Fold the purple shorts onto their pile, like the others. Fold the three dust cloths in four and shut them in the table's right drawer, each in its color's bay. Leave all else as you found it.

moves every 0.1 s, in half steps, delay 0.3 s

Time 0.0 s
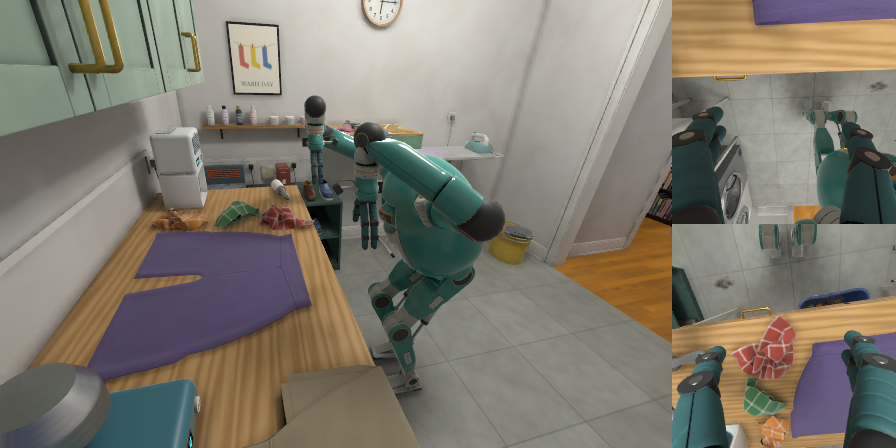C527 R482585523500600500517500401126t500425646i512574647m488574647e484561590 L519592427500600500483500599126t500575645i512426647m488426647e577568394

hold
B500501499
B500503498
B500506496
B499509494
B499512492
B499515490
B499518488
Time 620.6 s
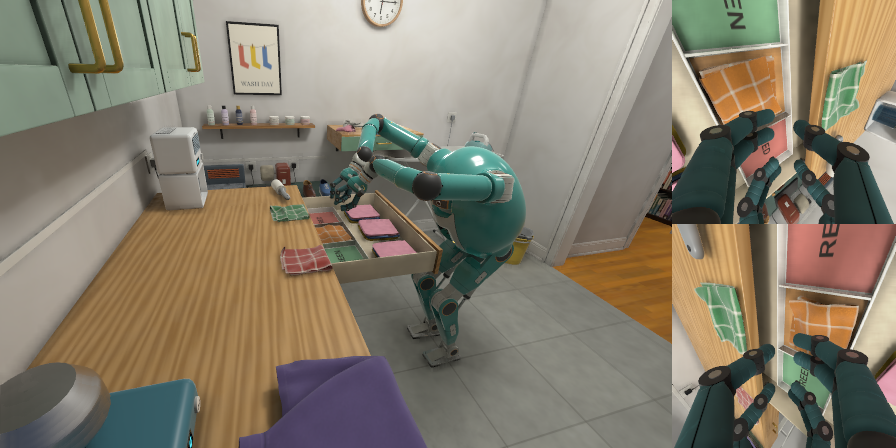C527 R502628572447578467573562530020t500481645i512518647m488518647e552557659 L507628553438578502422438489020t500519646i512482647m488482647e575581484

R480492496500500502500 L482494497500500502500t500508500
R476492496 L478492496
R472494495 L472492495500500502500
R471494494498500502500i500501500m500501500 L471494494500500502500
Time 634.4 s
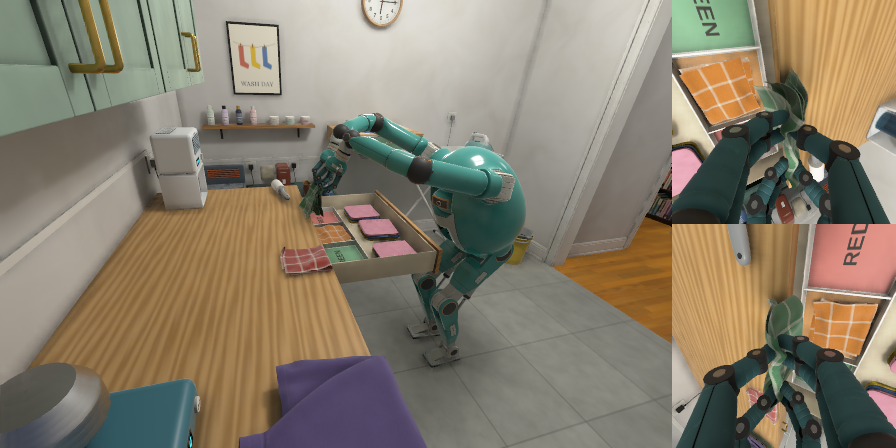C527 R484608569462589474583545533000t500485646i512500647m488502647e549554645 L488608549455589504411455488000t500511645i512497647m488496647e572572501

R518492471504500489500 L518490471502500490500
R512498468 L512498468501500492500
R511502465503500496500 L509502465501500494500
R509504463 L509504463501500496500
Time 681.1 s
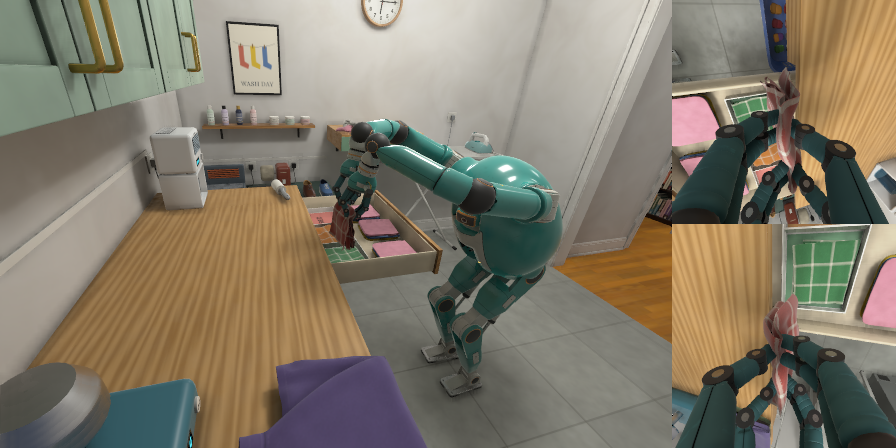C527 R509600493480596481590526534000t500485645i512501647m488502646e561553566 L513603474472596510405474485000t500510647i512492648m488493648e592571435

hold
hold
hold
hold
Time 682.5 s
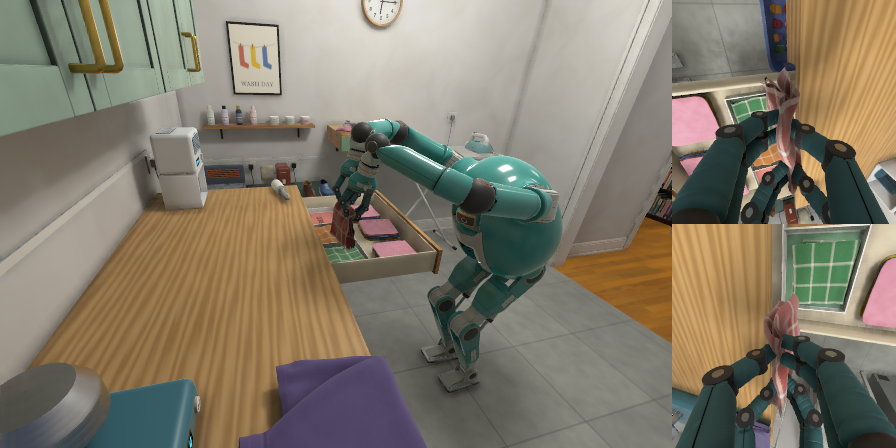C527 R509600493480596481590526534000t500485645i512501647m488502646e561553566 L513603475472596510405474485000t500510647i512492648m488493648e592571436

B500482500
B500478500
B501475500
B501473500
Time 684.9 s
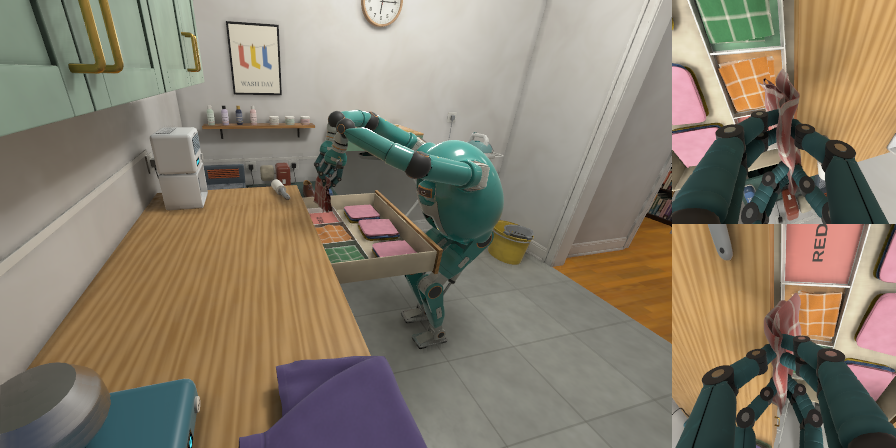C527 R488600568480596481590526534000t500485645i512501647m488502646e540553642 L492603550472596510405474485000t500510647i512492648m488493648e571571511

B500483500
B500487500
B500490500
B500493500
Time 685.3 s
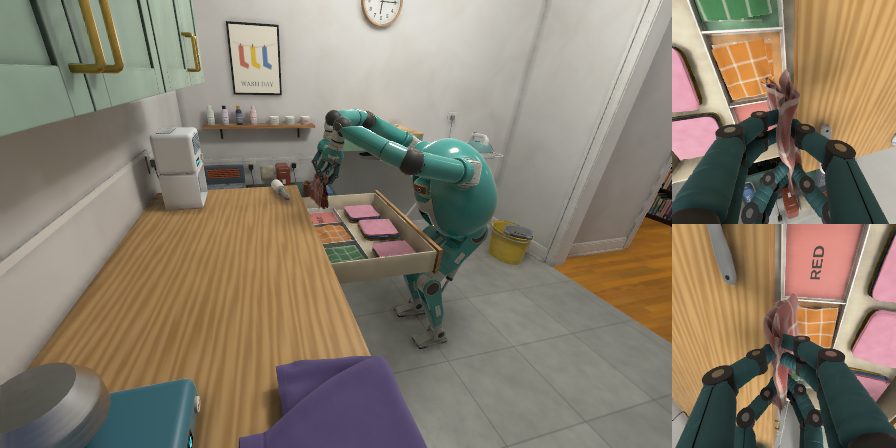C527 R485600578480596481590526534000t500485645i512501647m488502646e537553651 L489603560472596510405474485000t500510647i512492648m488493648e568571520

hold
hold
hold
hold
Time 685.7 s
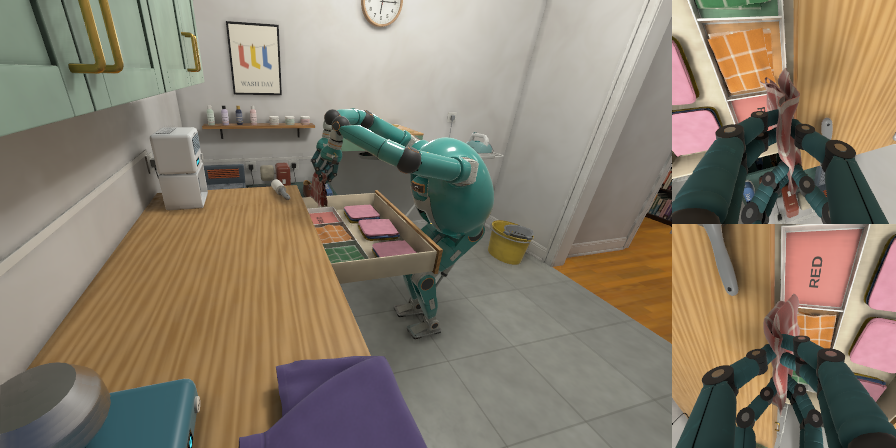C527 R484600582480596481590526534000t500485645i512501647m488502646e536553656 L488603564472596510405474485000t500510647i512492648m488493648e567571525

hold
R499502508 L499502508
R497506514 L497506514
R495508517 L495508517
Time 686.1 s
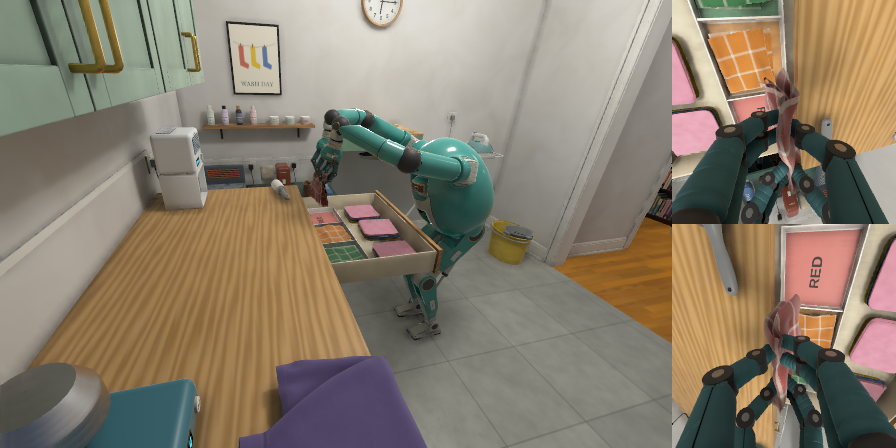C527 R484600582480596481590526534000t500485645i512501647m488502646e536553656 L488603564472596510405474485000t500510647i512492648m488493648e567571525

R492510521 L494510519
R494512523 L494510521
R493512525 L492512523
R491514525 L491514525
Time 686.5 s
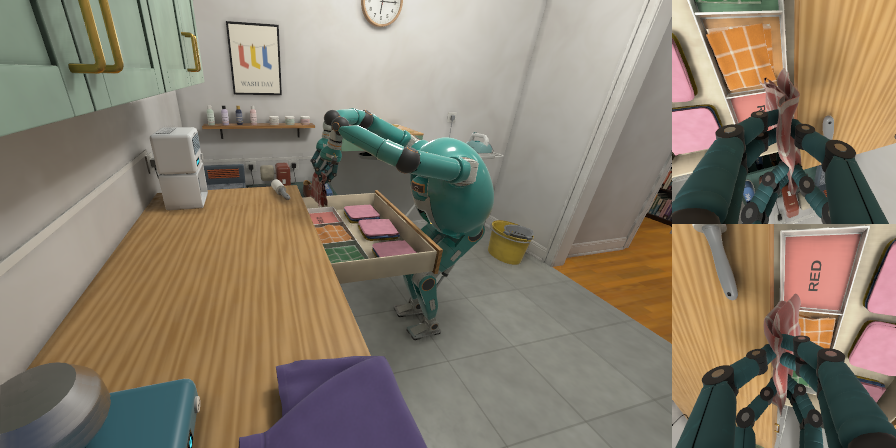C527 R483602585480596481590526534000t500485645i512501647m488502646e535553660 L487604567473596510405474485000t500510647i512492648m488493648e566571527

R491516527 L491518527
R490518529 L490520529
R488518530 L490520529
R489522528 L489522528
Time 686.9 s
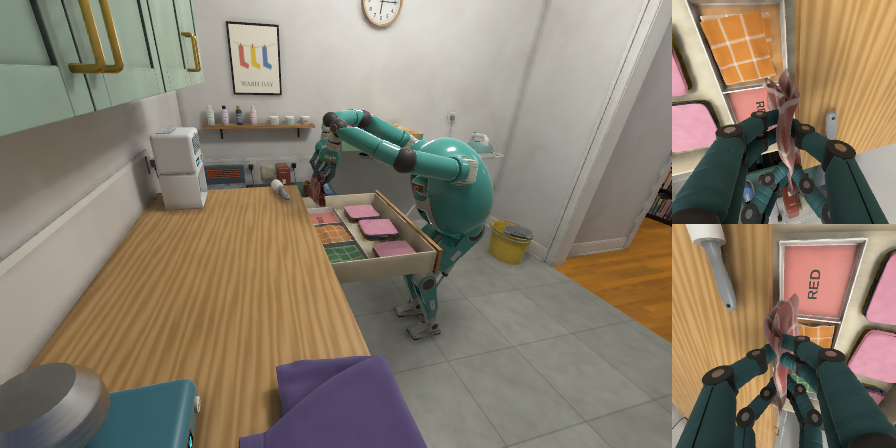C527 R482605591480596481590526534000t500485645i512501647m488502646e534554665 L486607572472596510405474485000t500510647i512492648m488493648e563573531

R491524527 L489524526
R491524525 L489524526
R489524524 L489524524
R487526524 L490524522
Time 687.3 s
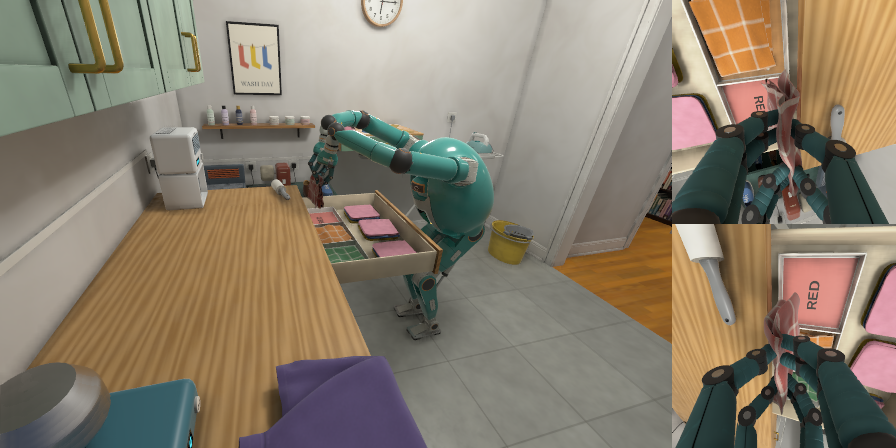C527 R480608596480596481590526534000t500485645i512501647m488502646e533555670 L484611578473596510405474485000t500510647i512492648m488493648e562574535

R488526522500500502500 L488524520500500502500
R488526518 L486526520
R486526518 L486526518
R485524515 L487526514
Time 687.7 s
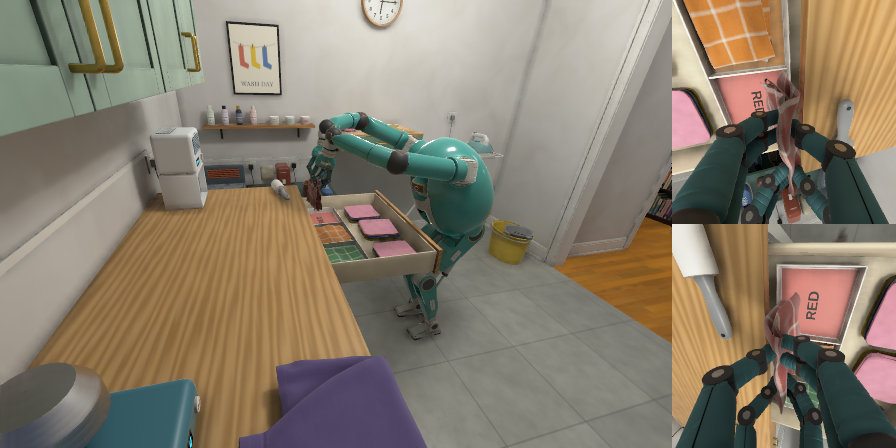C527 R477614602480596481590526534000t500485645i512501647m488502646e531557674 L481617583473596510405474485000t500510647i512492648m488493648e560577539

R485522513 L488524512
R488522512500500502500 L490520512500500502500
R490518510 L490518510
R492516509 L490516508
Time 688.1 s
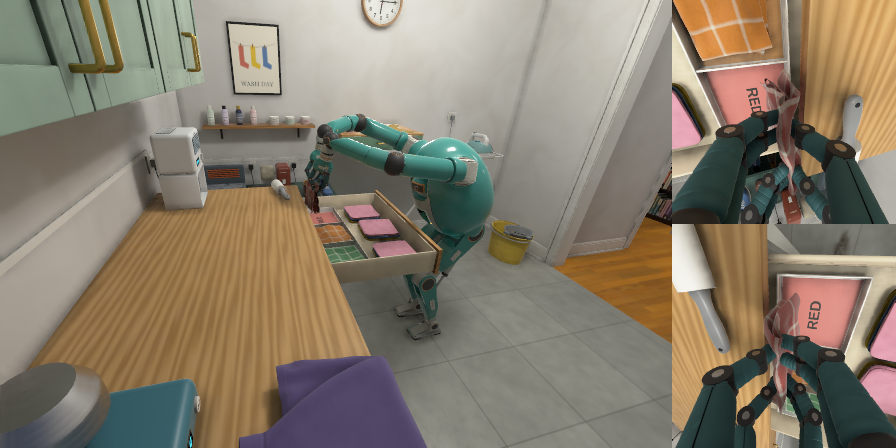C527 R474620606479596481590527534000t500485645i512501647m488502646e530561678 L478623588472596510405474485000t500510647i512492648m488493648e558580545

R493514507 L493512505
hold
L500502500
hold
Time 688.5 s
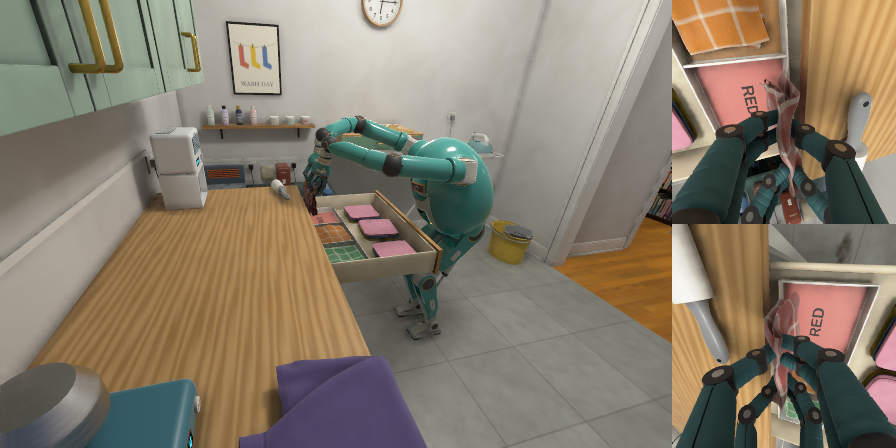C527 R472624608478596481590527534000t500485645i512501647m488502646e530562679 L476627590471595509405473485000t500510647i512492648m488493648e557582547

R500500500
hold
hold
hold
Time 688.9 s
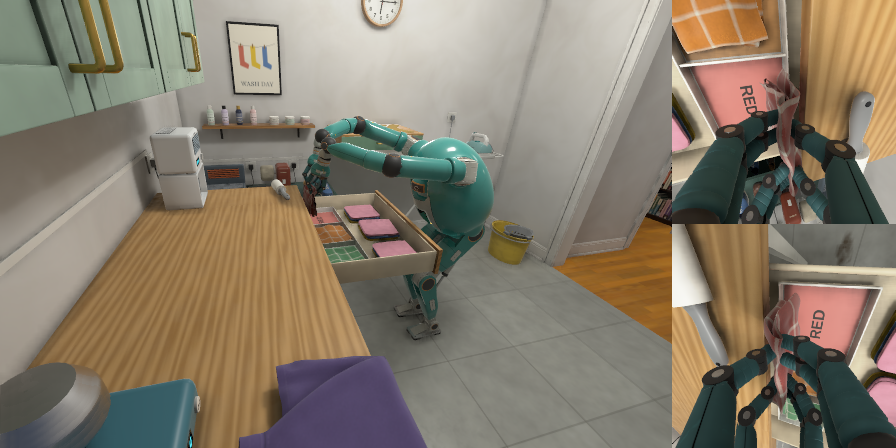C527 R471625608478596481590527534000t500485645i512501647m488502646e529563679 L475628590471595509405473485000t500510647i512492648m488493648e557582548

hold
hold
hold
R500504500499500504500 L500504500499500504500
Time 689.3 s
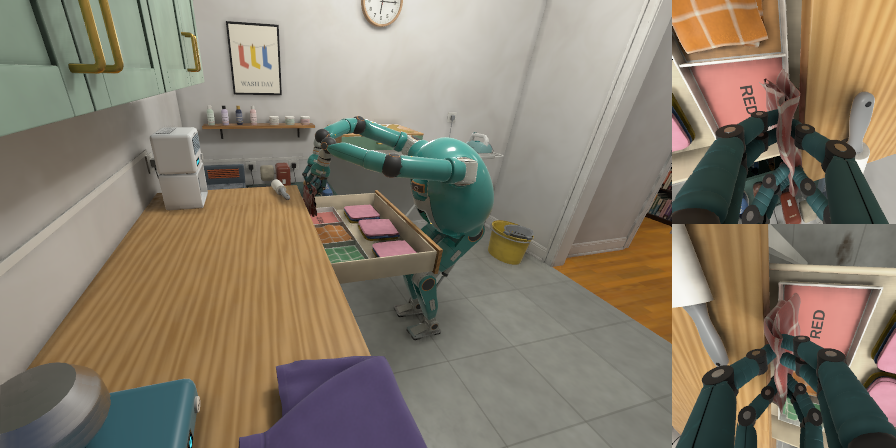C527 R471625608478596481590527534000t500485645i512501647m488502646e529563679 L475628590471595509405473485000t500510647i512492648m488493648e557582548

R500508500499500506500 L500508500499502506500
R498510500499500508500 L498510500499502508500
R498512500497500507500 L498510500500500508500
R500514500496500509500 L498512500500500510500
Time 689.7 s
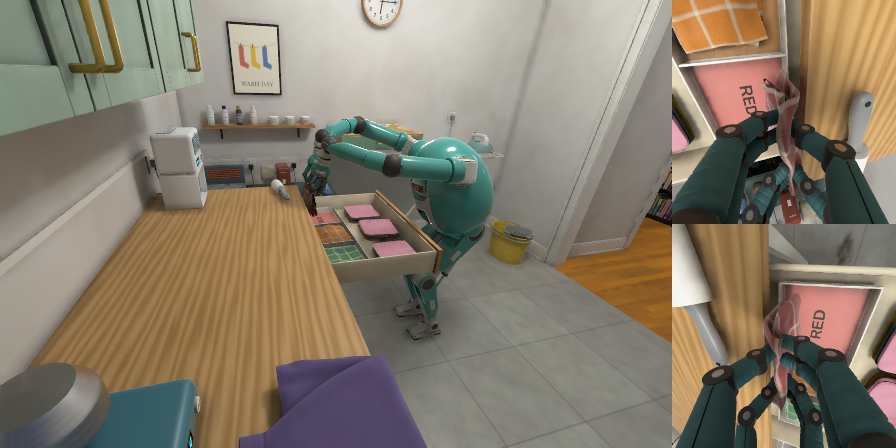C527 R471625608477595480590529534000t500485645i512501647m488502646e529563679 L475628590470595509405471485000t500510647i512492648m488493648e557582547

R500514500496500509500 L498514500498500510500
R500514500496500509500e502496511 L500516500498500510500
R500518500496500509500e504494511 L500516500498500510500
R500518500496500509500 L500516500498500510500
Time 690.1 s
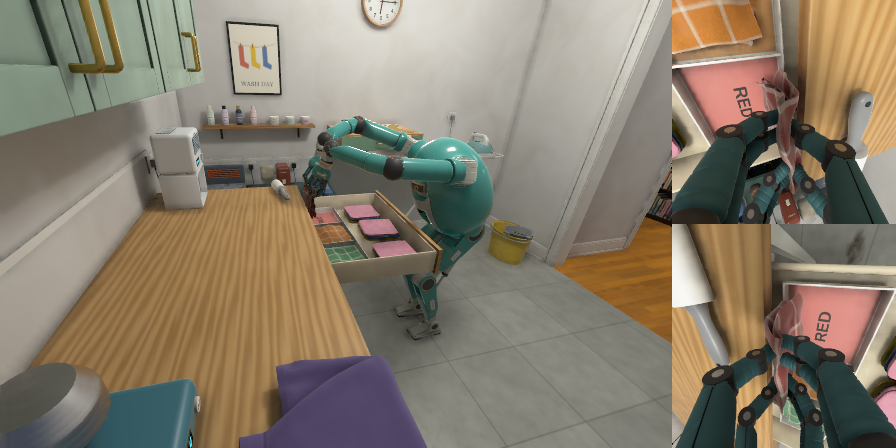C527 R471628608471593478588535533000t500485645i512501647m488502646e530563682 L475630590464593509407465486000t500510647i512492648m488493647e558584543

R502518500496500509500 L500516500500500510500
R502518500496500509500 L500516500500500512500
R502520500496500509500 L500518500498500510500
R500518500496500509500 L500518500498500510500
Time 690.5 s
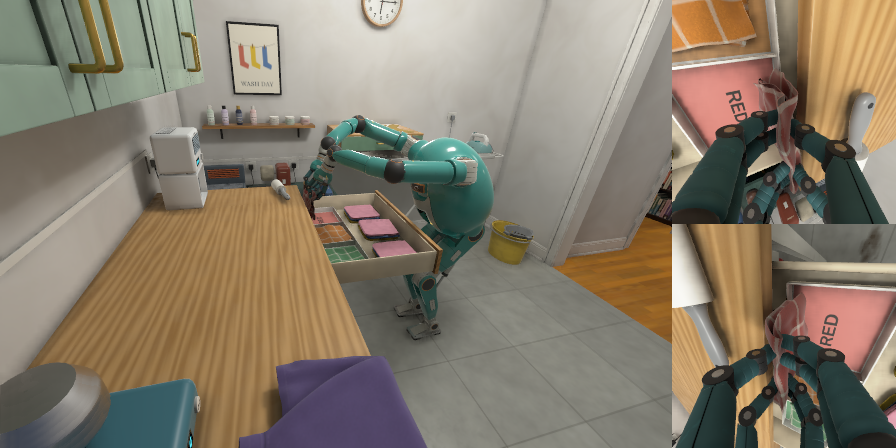C527 R471631608465590476585542532000t500485645i512501647m488502646e530563684 L475634590457590507410458486000t500510647i512492648m488493647e558586539

R500516500496500509500 L500518500498500510500
R500516500499500508500 L500516500499500508500
R502516500499500506500 L500512502501500506500
L502508500
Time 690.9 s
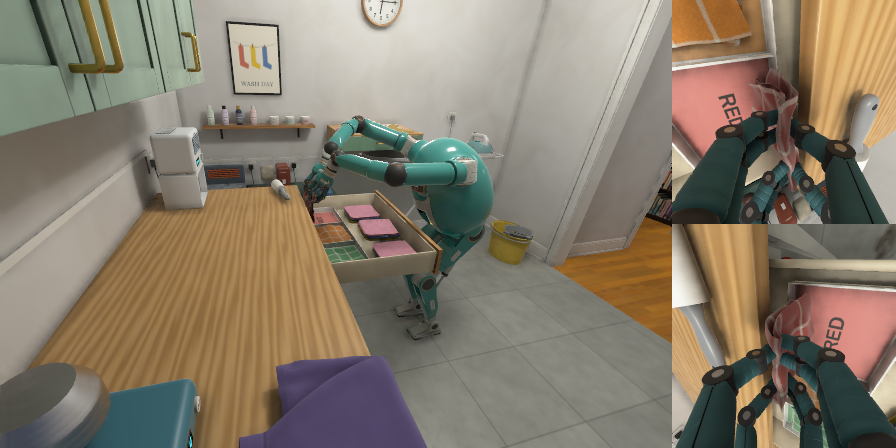C527 R471635608458587473581549531000t500484645i512501647m488502646e530563686 L474638590450586507414451487000t500510647i512492648m488493647e559588536

R500502500 L502502500500500502500
L500500500
hold
hold
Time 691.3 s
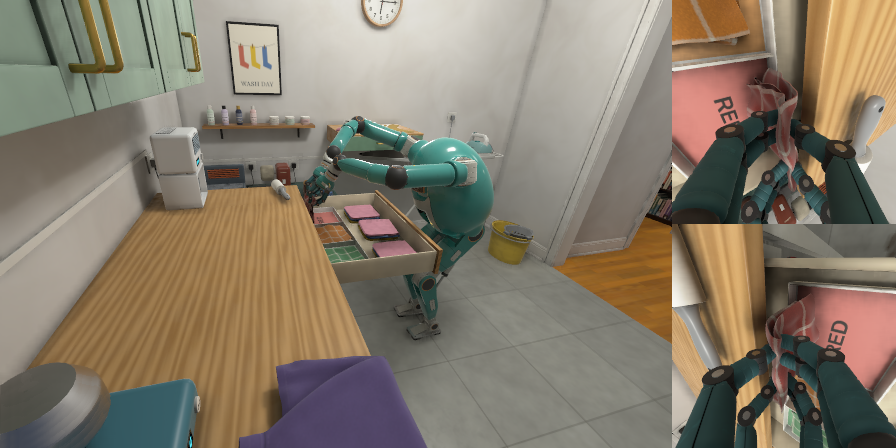C527 R471638608454584472579553530000t500484645i512501647m488502646e530564687 L474640590446584506416447487000t500510647i512492648m488493647e560590534

hold
hold
R506502501 L504502501
R510506502 L510504502
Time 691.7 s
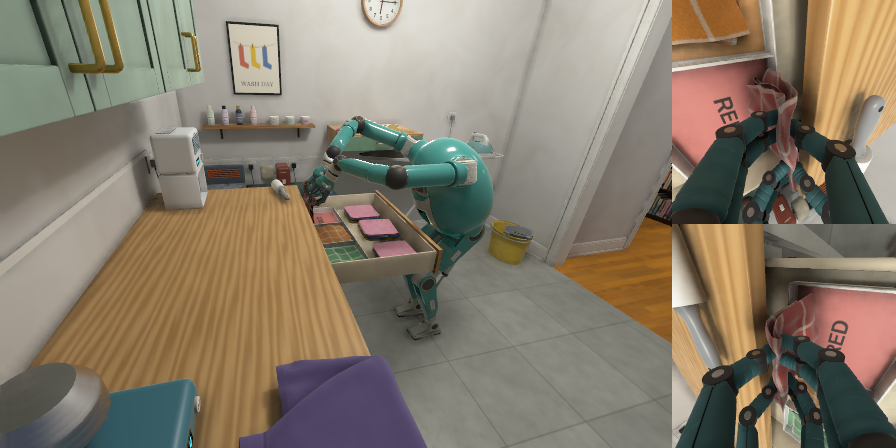C527 R471638608454584472579553530000t500484645i512501647m488502646e530564687 L474640590446584506416447487000t500510647i512492648m488493647e560590534

R512508502 L512508502
R516510503 L514508503
R515510505 L516508503498500498500
R515510505 L518510503
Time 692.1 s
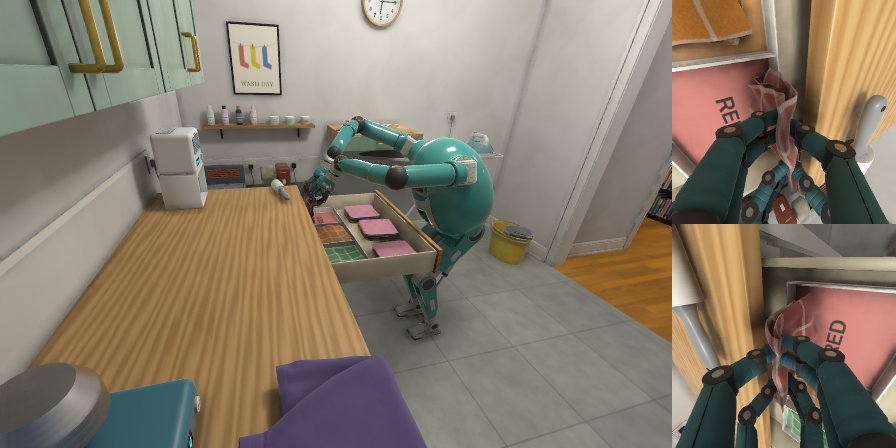C527 R472639608454584472579553530000t500484645i512501647m488502646e530564687 L475641590446584506416447487000t500510647i512492648m488493647e560591534

R517512505498500500500 L517512505
R519514506 L517514505
R519516506 L517514505
R522518504 L519514506
